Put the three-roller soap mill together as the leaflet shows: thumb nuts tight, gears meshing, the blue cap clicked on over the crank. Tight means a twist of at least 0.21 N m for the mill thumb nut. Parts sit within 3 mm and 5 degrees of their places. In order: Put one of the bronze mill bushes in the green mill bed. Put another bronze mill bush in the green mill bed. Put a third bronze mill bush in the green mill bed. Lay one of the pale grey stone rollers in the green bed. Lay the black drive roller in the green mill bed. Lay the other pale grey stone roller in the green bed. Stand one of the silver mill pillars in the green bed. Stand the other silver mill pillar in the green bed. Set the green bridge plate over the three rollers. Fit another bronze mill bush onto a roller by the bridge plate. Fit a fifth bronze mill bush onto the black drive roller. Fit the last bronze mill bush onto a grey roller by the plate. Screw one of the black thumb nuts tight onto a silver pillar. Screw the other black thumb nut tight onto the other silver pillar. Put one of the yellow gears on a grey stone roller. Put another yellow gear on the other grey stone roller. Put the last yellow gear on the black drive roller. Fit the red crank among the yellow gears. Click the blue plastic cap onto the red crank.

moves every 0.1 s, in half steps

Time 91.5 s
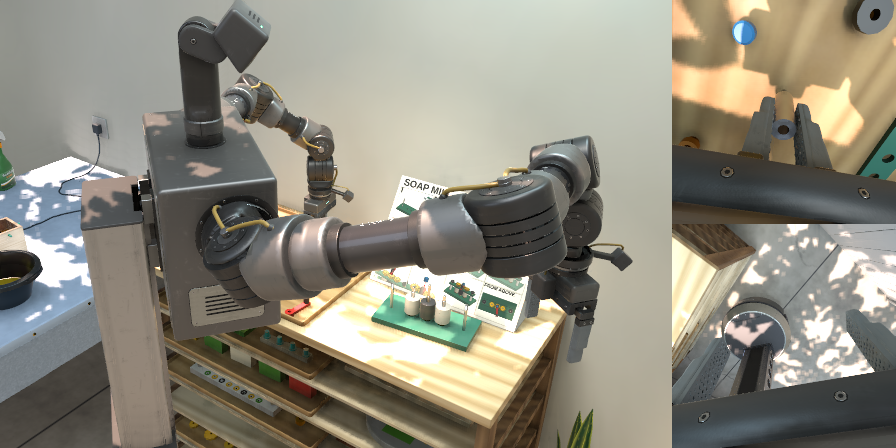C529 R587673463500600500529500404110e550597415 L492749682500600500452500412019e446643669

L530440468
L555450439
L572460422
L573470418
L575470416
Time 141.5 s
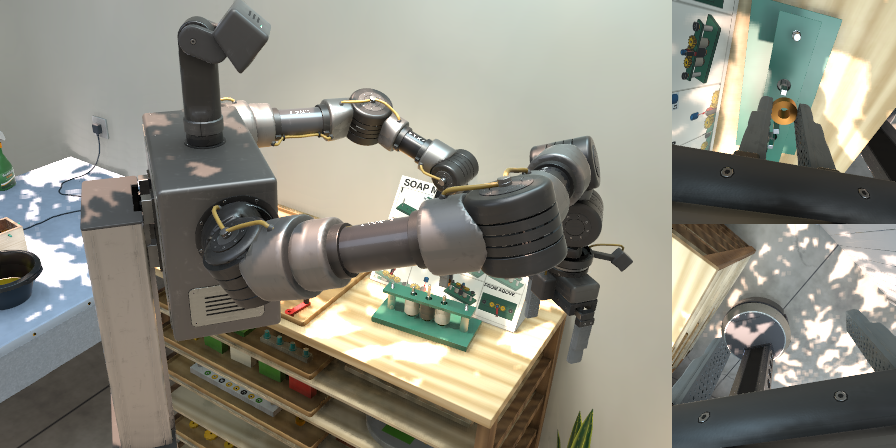C529 R587673463500600500529500404110e550597415 L569730588500600500452500412022e519634612

L498512500
L500512500
L500512500
L502510500
L500508500
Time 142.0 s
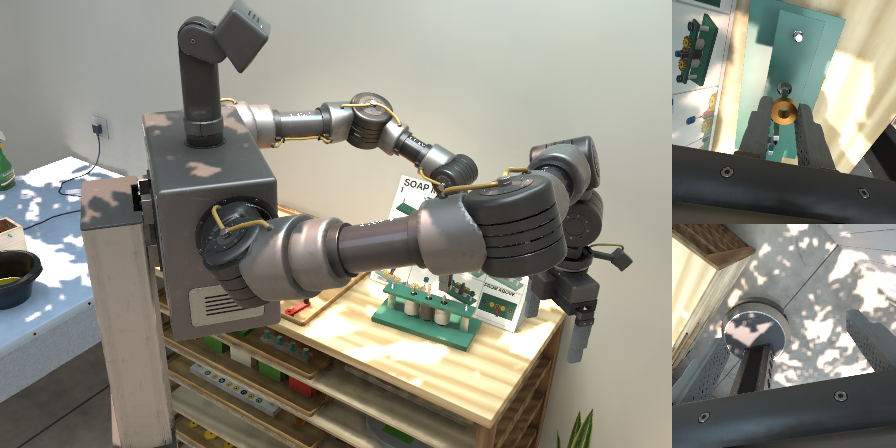C529 R587673463500600500529500404110e550597415 L569733588500600500452500412022e519637611

L500508500
L500510498
L500512498
L500512500
L500510500
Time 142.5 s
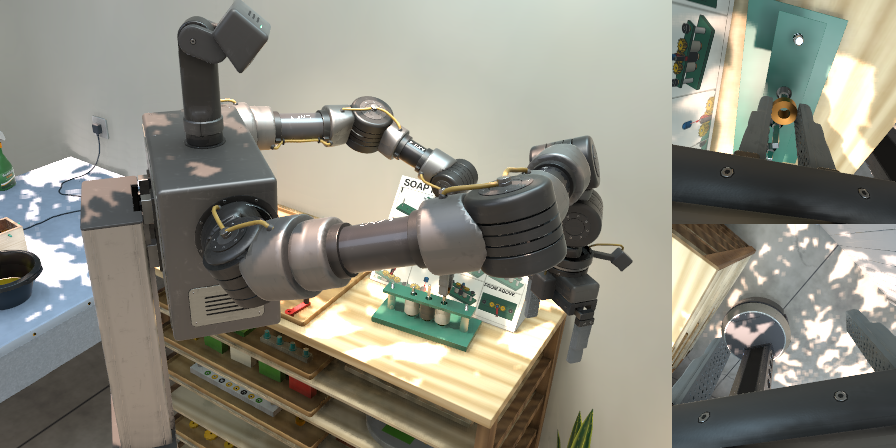C529 R587673463500600500529500404110e550597415 L569736588500600500452500412022e519639611

L500508500
L498504500
L498502500
L500502500
hold
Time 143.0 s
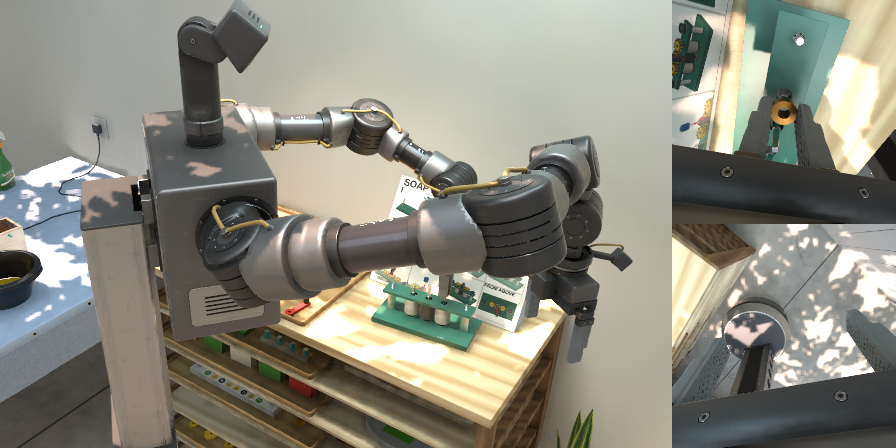C529 R587673463500600500529500404110e550597415 L569737588500600500452500412022e519640610

L500504500
L500506500
L500510500
L498510500
L498510500
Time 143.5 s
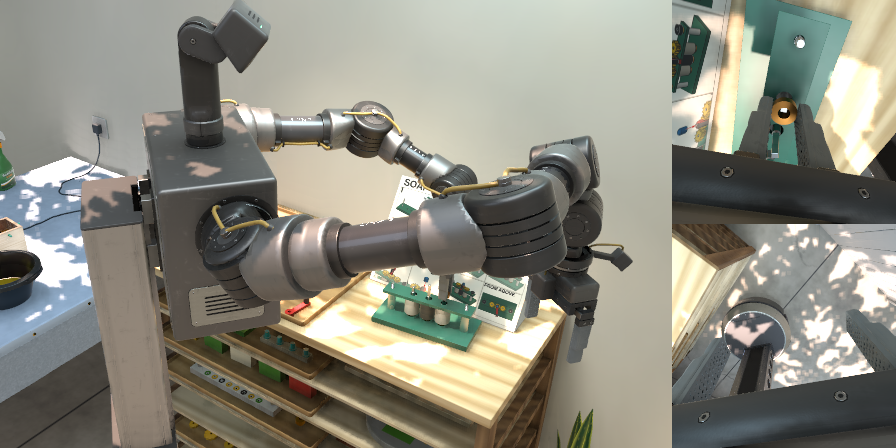C529 R587673463500600500529500404110e550597415 L569739588500600500452500412022e519641610

L498510500
L500510500
L500508500
L500508500
L500506500
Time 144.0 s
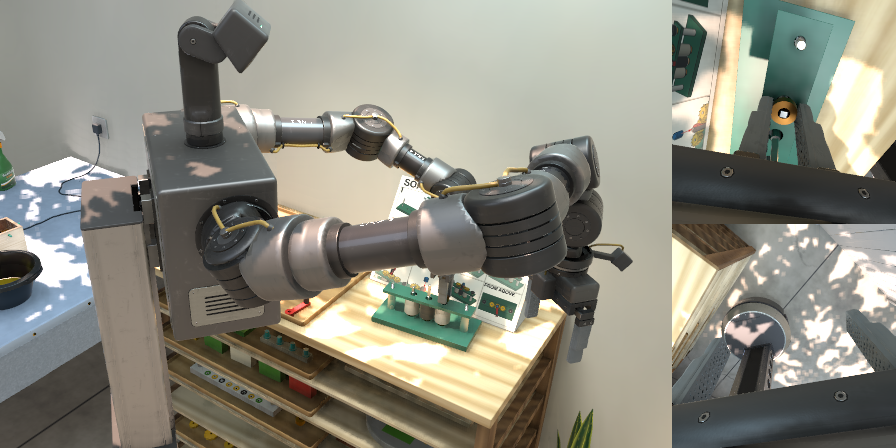C529 R587673463500600500529500404110e550597415 L569741587500600500452500412022e519643609

L498504500
L498502500
L498502500
L500504500
L500504500
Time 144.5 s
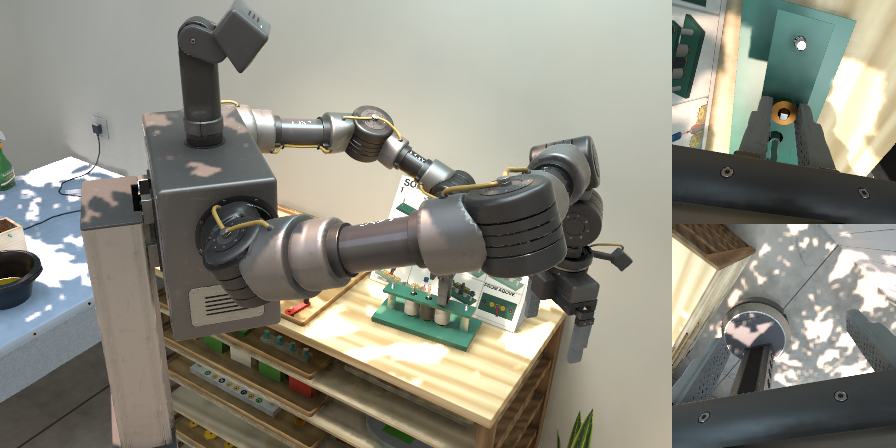C529 R587673463500600500529500404110e550597415 L569742587500600500452500412022e519643609

L500504500
L498506500
L498506500
L498506500
hold
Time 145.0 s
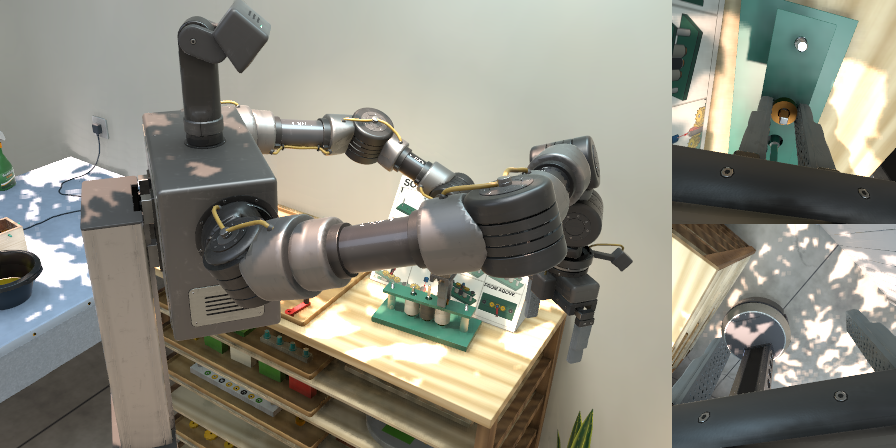C529 R587673463500600500529500404110e550597415 L569744587500600500452500412022e519645609

L500502500
hold
hold
L500502500500500500514
L500502500500500500513
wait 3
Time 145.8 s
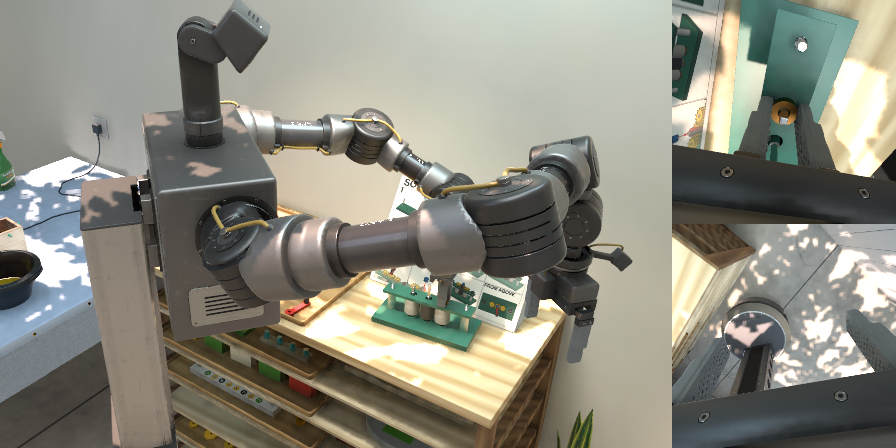C529 R587673463500600500529500404110e550597415 L569744587500600500452500412023e519645609

hold
hold
hold
L500498500
L500484500
L498464504500498500500
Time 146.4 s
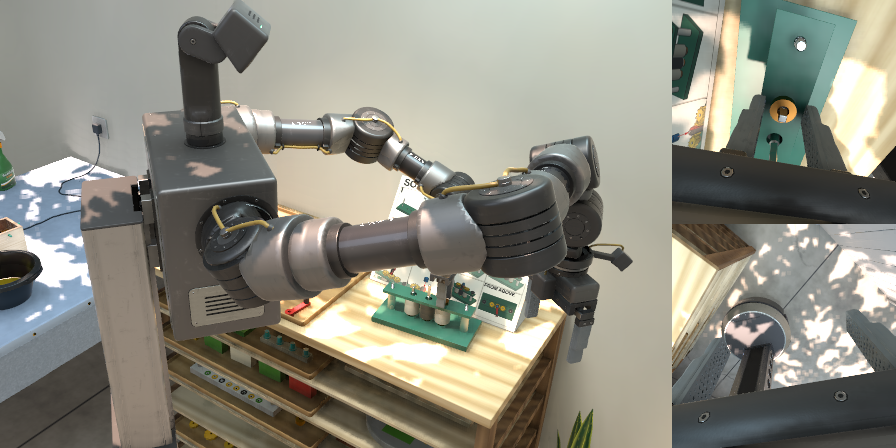C529 R587673463500600500529500404110e550597415 L569742587500600500452500412035e519644609

L491446512500492500500
L483438525500484500500
L467442550500474500500e470458566
L452456573500470500505e459464584
L441472589500470500500e449476593
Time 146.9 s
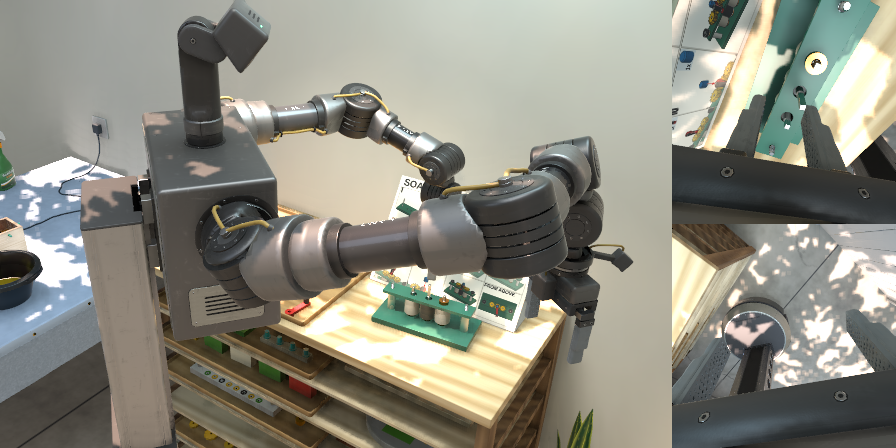C529 R587674463500600500529500404110e550597415 L561729599501600501469501405035e514634623

L441484593498472502500e443490589
L439490595498472502500e437492585
L437496593500472500500e433494580
L435500592500474500500
L433506592500474502500
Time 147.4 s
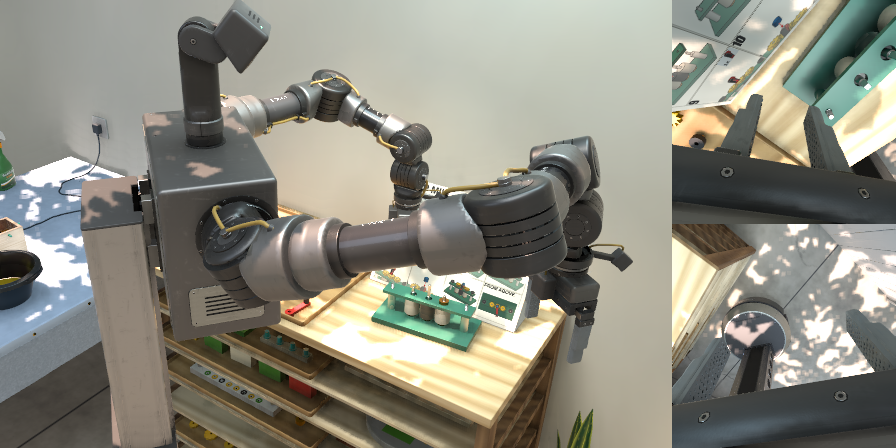C529 R587673463500600500529500404110e550597415 L545727623500600500493500400040e497632645

L437508595500476502503
L436510597500476500500
L437510595500476500497e425500550
L435510592500476500500e425496544
L437510593500476500500
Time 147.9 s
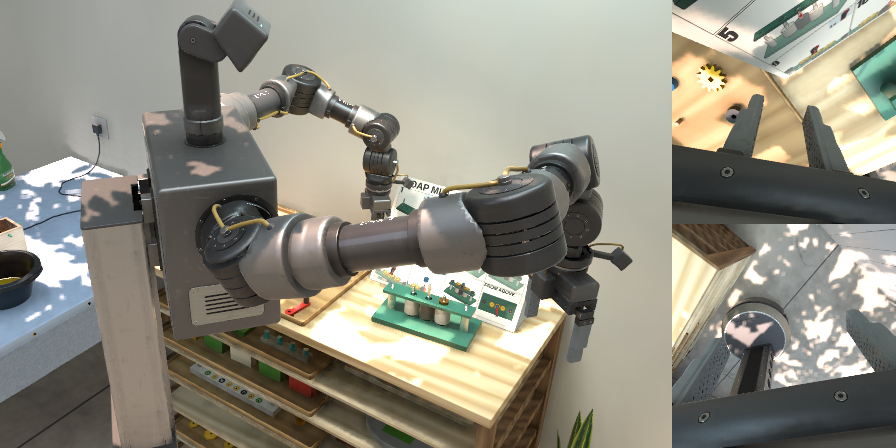C529 R587673463500600500529500404110e550597415 L529730647500600500515500401038e478633658

L439512593500476500500
L439514593500476500500
L439518591502476500500
L439520595502476500500
L437520595500476500500
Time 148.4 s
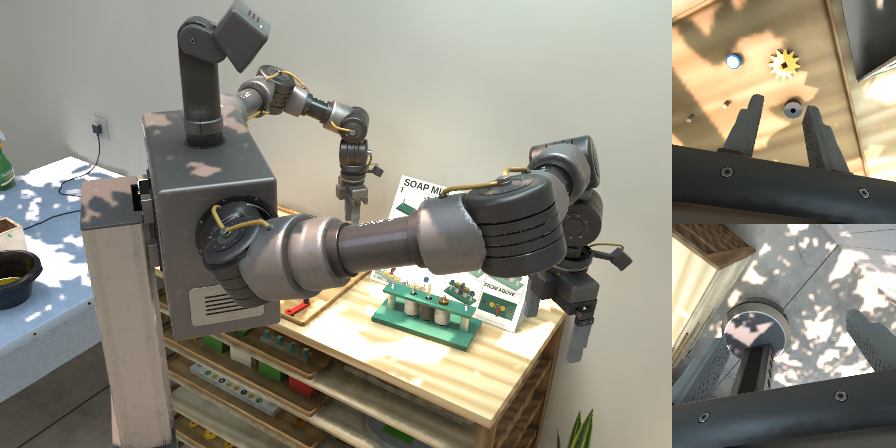C529 R587673463500600500529500404110e550597415 L513734672500600500536500407038e461636666

L437520595500476500500e457506514
L435522592500476500500
L437524593502474500500
L437526591502474500500
L439526591500474500500
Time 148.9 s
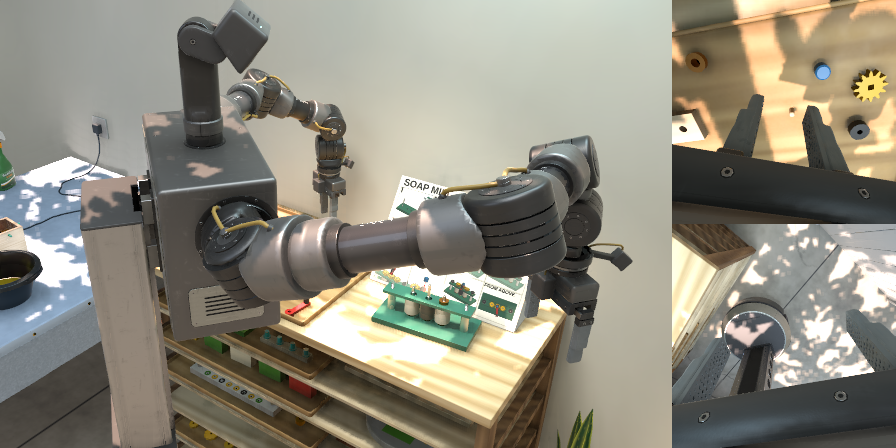C529 R587673463500600500529500404110e550597415 L497740695500600500556500417038e451639668

L441526587500474500500
L443530583502472500500
L450532577502472500500
L458534564502472500500
L474536543500476500500
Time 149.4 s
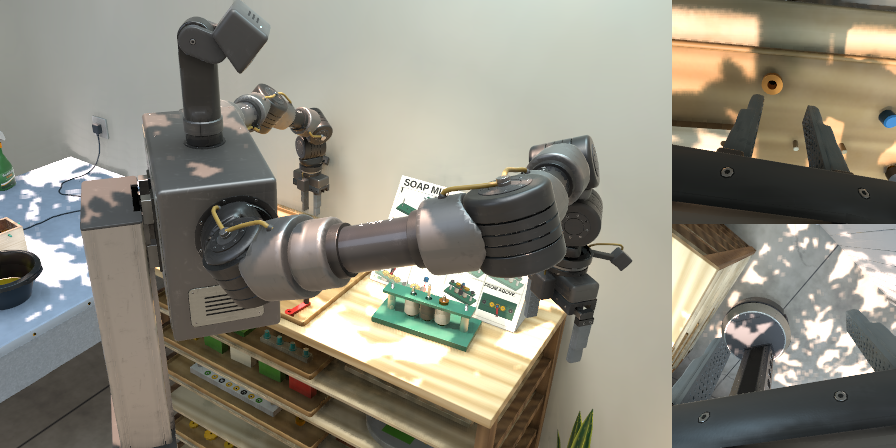C529 R587673463500600500529500404110e550597415 L484748714500600500574500433038e455648666

L485532523500484500500e529538484
L496522508e515520491
L498510502502500500500
hold
hold
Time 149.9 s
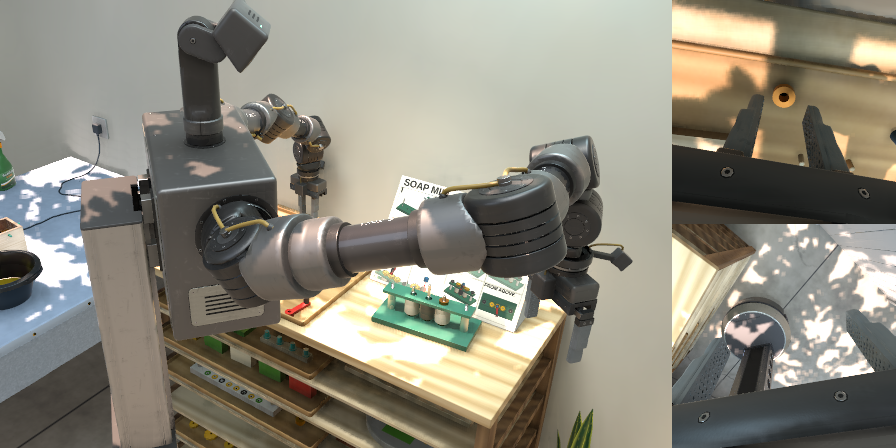C529 R587673463500600500529500404110e550597415 L483752716500600500577500436038e459654663

hold
hold
L500508500
L500514502
L500522502
L502526504
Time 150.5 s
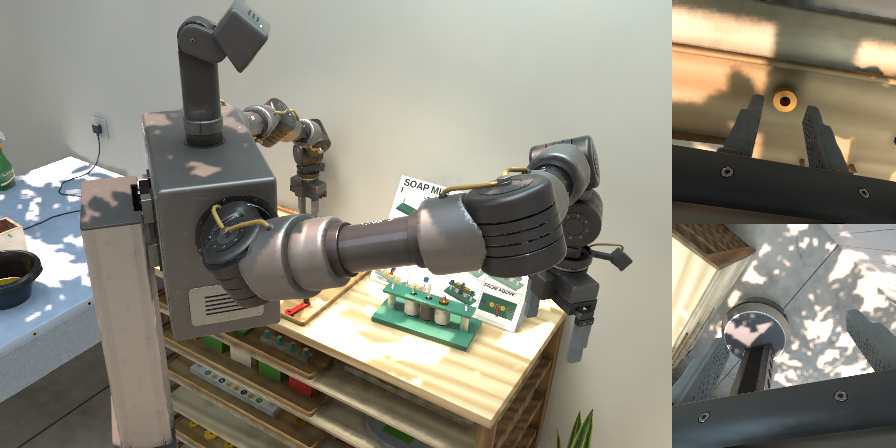C529 R587673463500600500529500404110e550597415 L483755717500600500577500436038e461657662

L500526502
L500522500
L500516500
L500512500
hold
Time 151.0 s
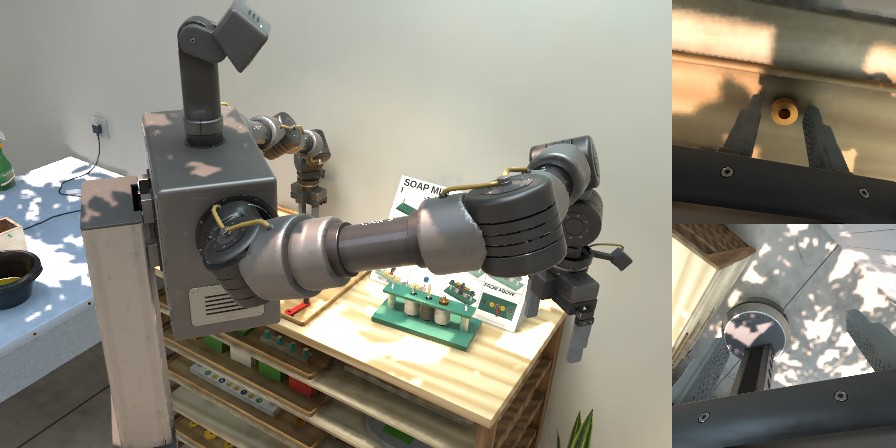C529 R587673463500600500529500404110e550597415 L483760717500600500577500436038e464664658

hold
hold
L500500500500500500475
hold
hold
hold
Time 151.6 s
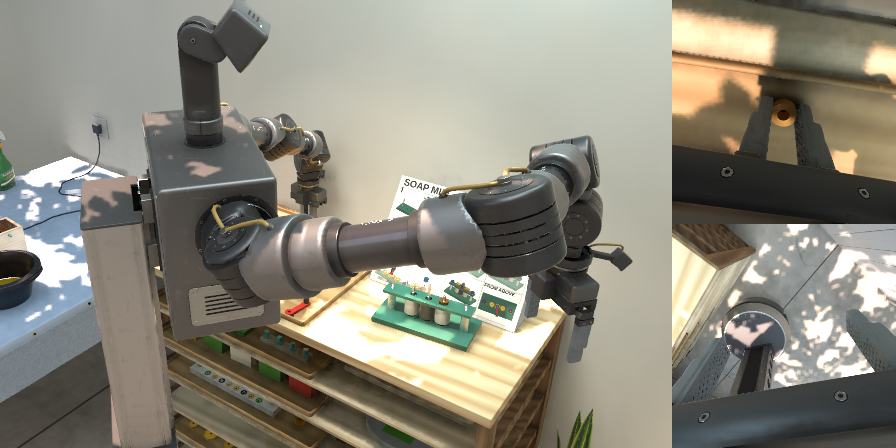C529 R587673463500600500529500404110e550597415 L483760717500600500577500436022e464665658

hold
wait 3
L500486498
L500472496500502500500
L511460481500512500500
L524456459500522500500
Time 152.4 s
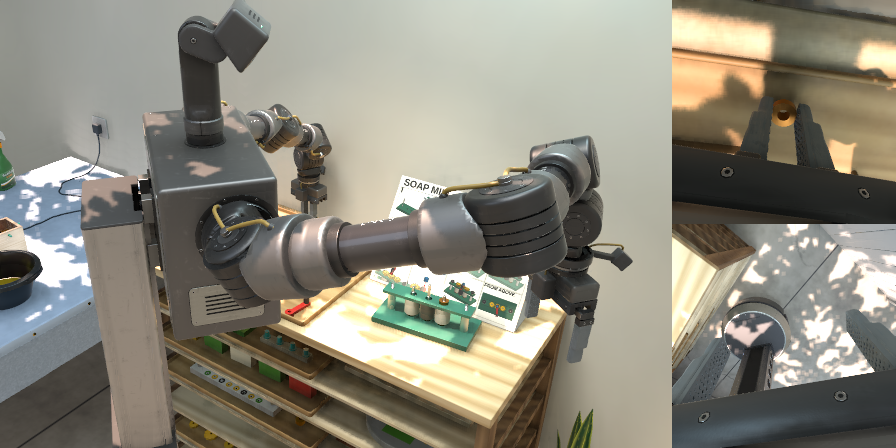C529 R587673463500600500529500404110e550597415 L483756716500600500575500434021e461658662

L542448434500530500500
L551446415498532500500
L558452403498532500500
L560462401498530502500e494464506
L562468403498528502500e514472501
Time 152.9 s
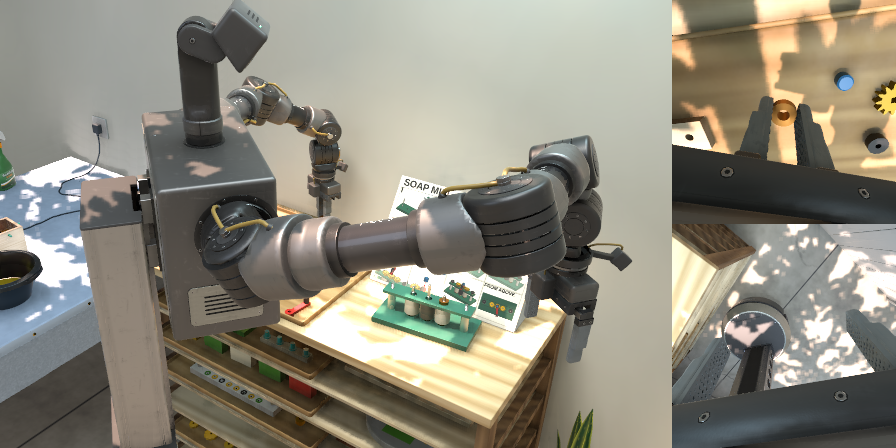C529 R587673463500600500529500404110e550597415 L496744695500600501555501416021e451643668

L562470403498528500500e522476499
L560472401498526500500
L558472401498526500500
L560470401500526500500
L558470403500526500500
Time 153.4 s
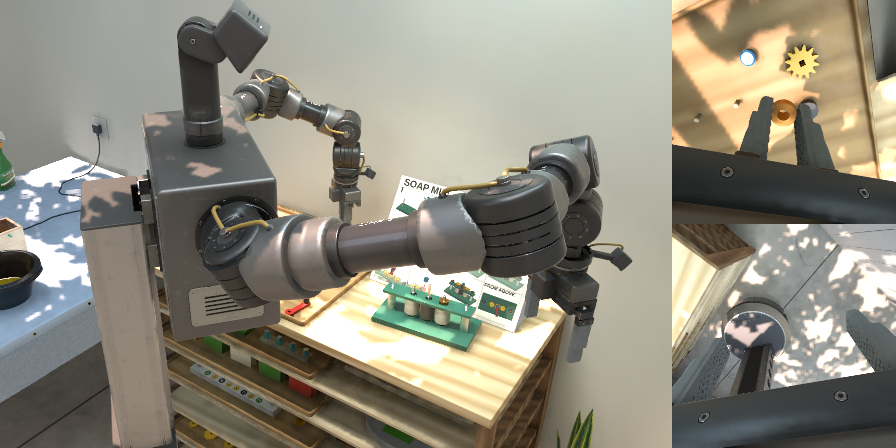C529 R587673463500600500529500404110e550597415 L511736670500600500533500406021e458638666

L560470403500526500500
L559474405498526502500e565488478
L560476403498526500500e570484474
L560474401500526500500
L562474399500526500500
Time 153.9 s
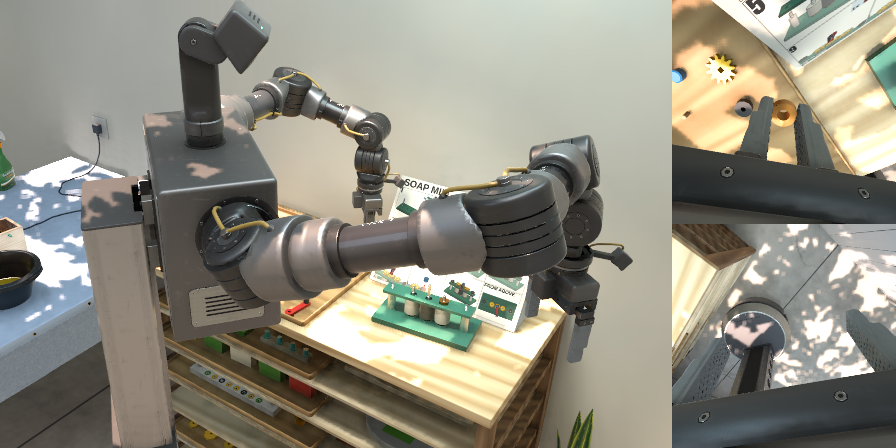C529 R587673463500600500529500404110e550597415 L527729646500600500511500401021e474635661

L562476399500526500500
Re500500500 L562474401498526500500e579476448
L560476403500526500500e579466444
L560478403500528500500e580470434
L560482403500528500500
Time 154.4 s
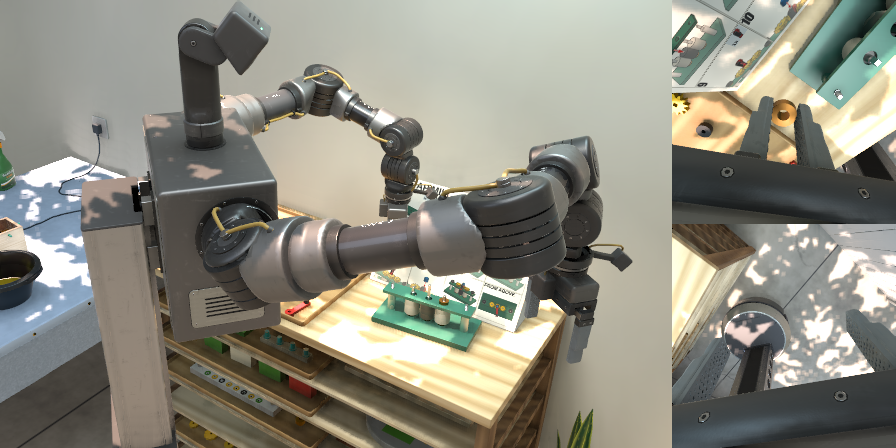C529 R587674463500600500529500404110e550597415 L542724620500600500487500401021e494630647

L564482403498530500500
L561484405500530500500
L557488409500532500500
L549494419500530500500
L535510442500526498500
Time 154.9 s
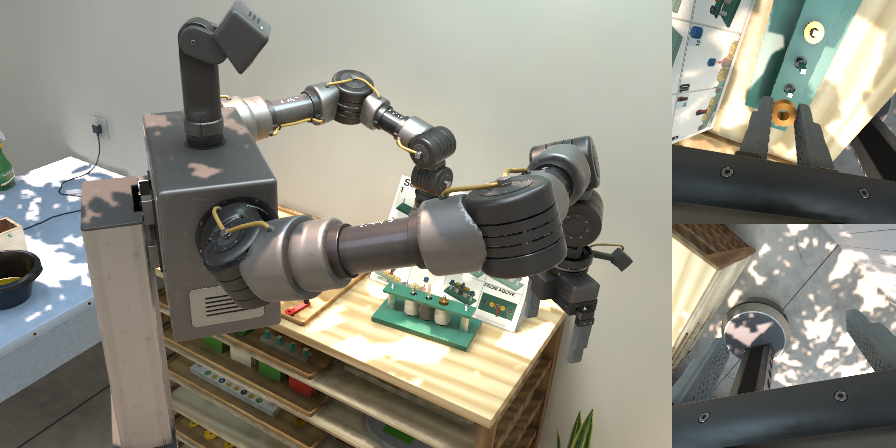C529 R587673463500600500529500404110e550597415 L557720596499600500461500408021e511628627

L520522467500520498500
L507524490
L502516500500504500500
L500508502
hold
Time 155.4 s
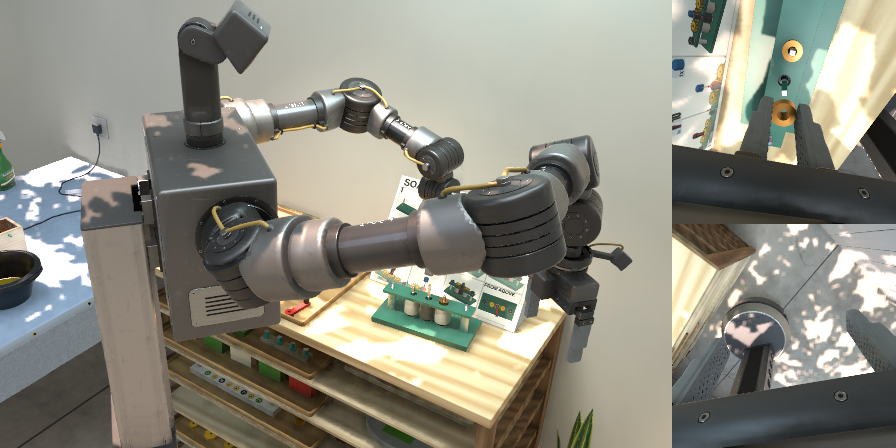C529 R587673463500600500529500404110e550597415 L560725592500600500452500412021e514631623

L500500498
hold
hold
L500502502
L500506502
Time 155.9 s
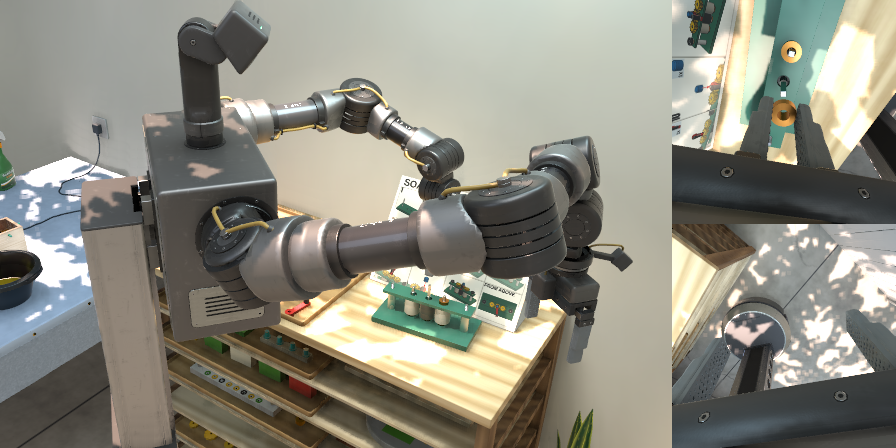C529 R587673463500600500529500404110e550597415 L560725592500600500452500412021e514631623

L500510500
L500510500
L500510500
L500510500
L500510500e504500496
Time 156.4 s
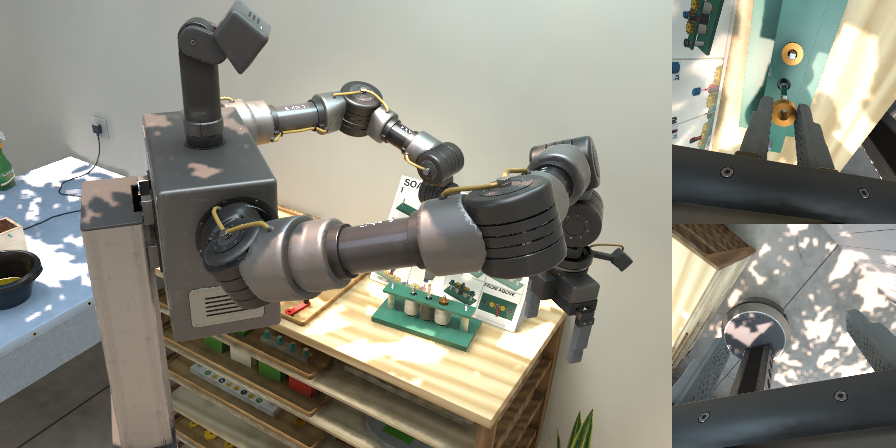C529 R587673463500600500529500404110e550597415 L560728592500600500452500412021e514633622

L500510500
L500510498
L498512500
L500510500
L498510500
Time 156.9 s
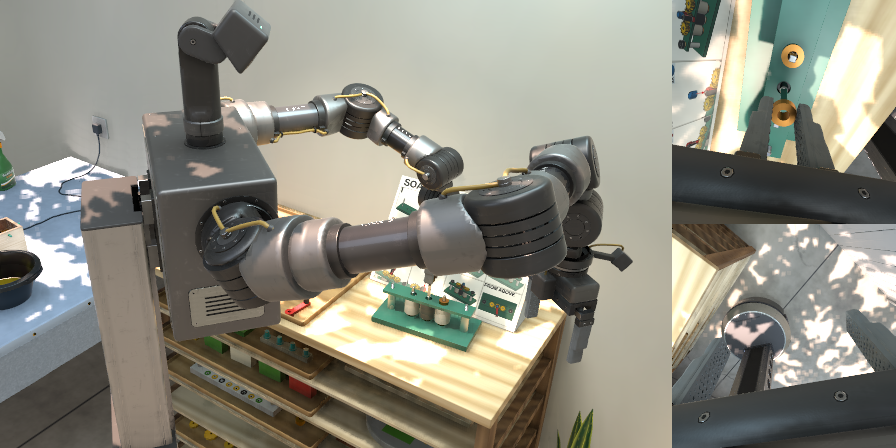C529 R587673463500600500529500404110e550597415 L560730592500600500452500412021e514634621

L498508500
L498506500
L500504500
L500504500
hold
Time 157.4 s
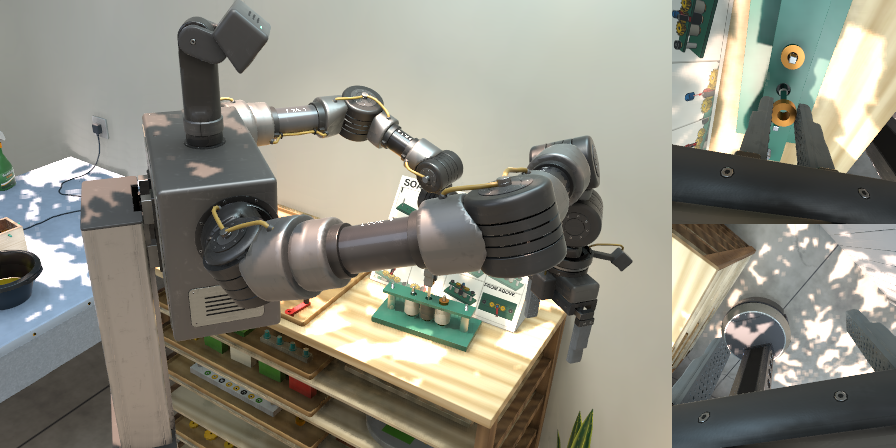C529 R587673463500600500529500404110e550597415 L560732592500600500452500412021e514636621

hold
L500502500
L500506500
L498510500
L500510500
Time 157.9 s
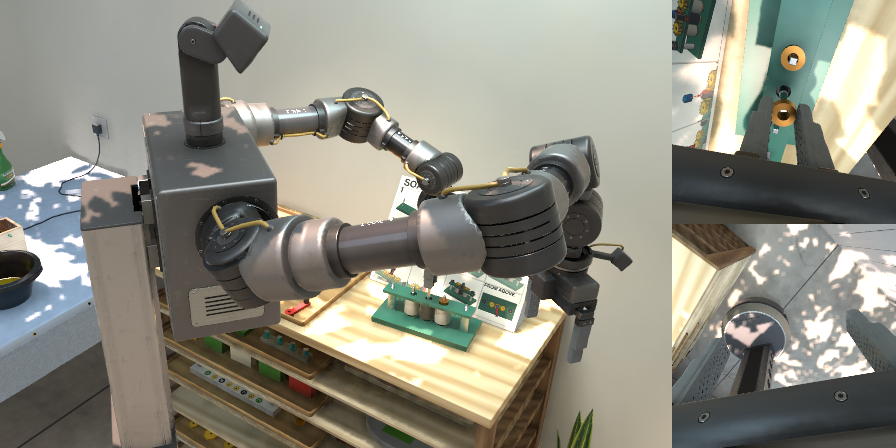C529 R587673463500600500529500404110e550597415 L560734592500600500452500412021e515636621

L500510500
L500510500
L500510500
L500510500
L500512500
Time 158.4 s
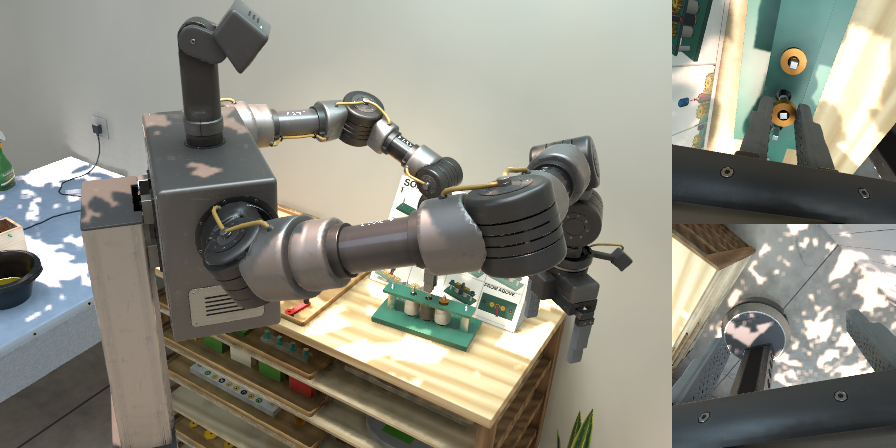C529 R587673463500600500529500404110e550597415 L560736592500600500452500412021e515638620

L500512500
L500510500
L500510502
L500512502
L500512500
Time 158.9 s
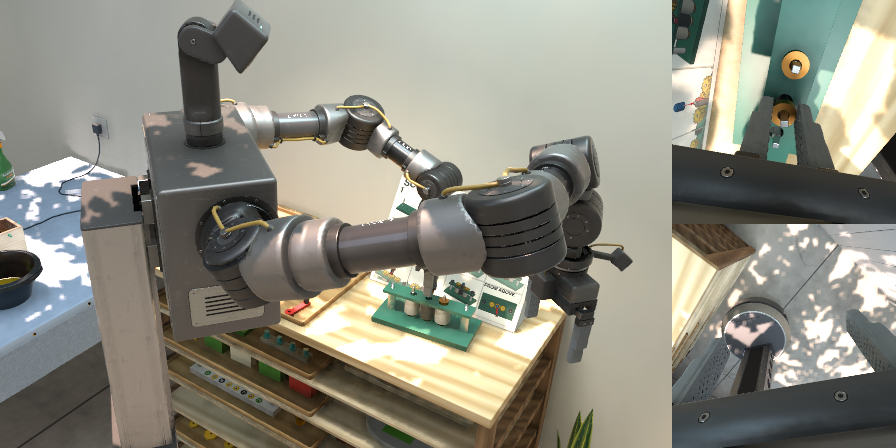C529 R587673463500600500529500404110e550597415 L561740592500600500452500412021e515641620

L500510500
L500510500
L500510500
hold
L498502500
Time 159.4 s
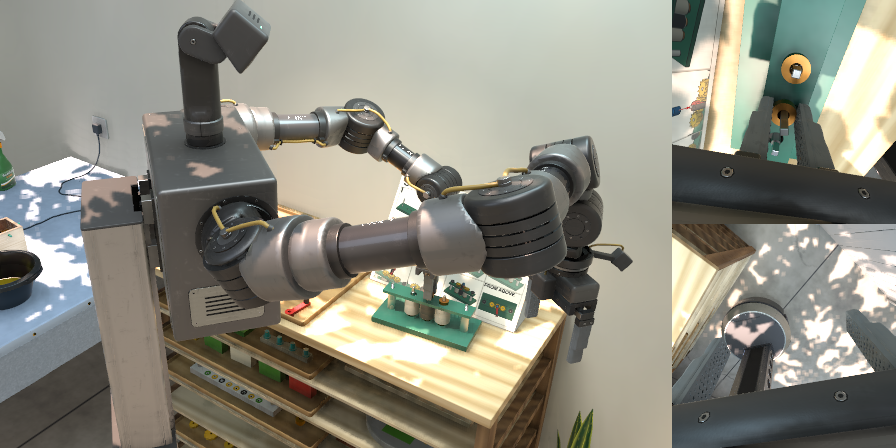C529 R587673463500600500529500404110e550597415 L561742592500600500452500412021e515642619

L498502502
hold
L498502500
L498504500
L498506500
